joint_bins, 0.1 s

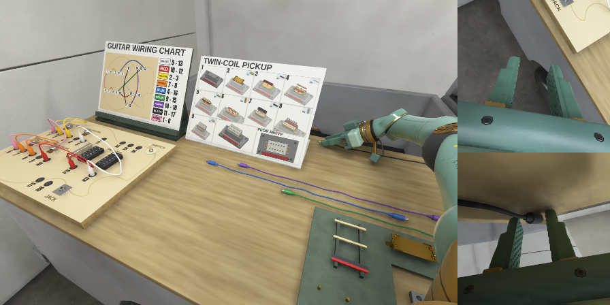R joints 92 78 -120 30 -14 68 -111, 493 -747 13, 80 15 -58, -18 98 0, 27. L joints 122 46 -89 114 106 -91 83, 560 153 216, 59 -17 -79, -27 -96 0, 32. Torso joints 249. Base. Head -38 34. Camera 174 -55 422, 65 -51 -56, -62 -79 0

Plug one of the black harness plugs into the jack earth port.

128 128 128 129 128 128 128 0 128 128 128 128 128 128 128 75 128 128 128 128 128 128
